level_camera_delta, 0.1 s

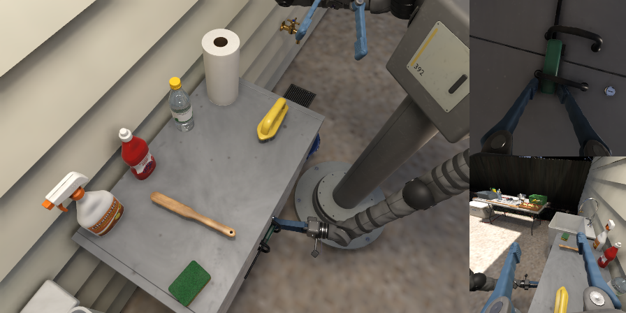R 208 466 518, -24 29 -93, -96 -23 17, 124. L 181 1232 339, -97 17 20, -18 -98 -3, 43. Camera 1767, 1 89 46, 100 -1 0

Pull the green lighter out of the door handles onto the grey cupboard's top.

L500500500500500500460
